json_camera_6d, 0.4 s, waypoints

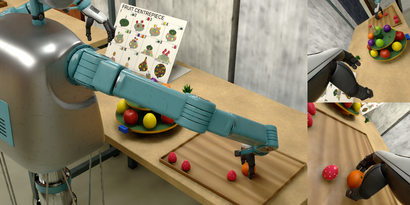R 319 223 1599, 2 86 51, -6 -51 86, 59, tips 15 9 124, 21 84 125, 4 84 125. L -223 -264 1946, 2 86 51, -98 -8 18, 70, tips 15 -4 125, 21 -89 125, 4 -90 126. Base. Camera 1897, -2 -86 -51
{"right": {"position": [0.319, 0.223, 1.599], "rotation": [-0.998, 0.046, -0.047, -0.064, -0.506, 0.860], "gripper": 0.059, "thumb": [0.015, 0.009, 0.124], "index": [0.021, 0.084, 0.125], "middle": [0.004, 0.084, 0.125]}, "left": {"position": [-0.223, -0.264, 1.946], "rotation": [-0.199, 0.500, -0.843, -0.980, -0.081, 0.183], "gripper": 0.070, "thumb": [0.015, -0.004, 0.125], "index": [0.021, -0.089, 0.125], "middle": [0.004, -0.090, 0.126]}, "base": [0.000, 0.000, 0.000]}

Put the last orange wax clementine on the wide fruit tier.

{"right": {"position": [0.318, 0.223, 1.599], "rotation": [-0.997, 0.049, -0.054, -0.071, -0.501, 0.863], "gripper": 0.048, "thumb": [0.016, 0.015, 0.124], "index": [0.021, 0.078, 0.125], "middle": [0.004, 0.079, 0.125]}, "left": {"position": [-0.223, -0.264, 1.946], "rotation": [-0.199, 0.500, -0.843, -0.980, -0.081, 0.183], "gripper": 0.070, "thumb": [0.015, -0.004, 0.125], "index": [0.021, -0.088, 0.125], "middle": [0.004, -0.089, 0.126]}, "base": [0.000, 0.001, 0.000]}
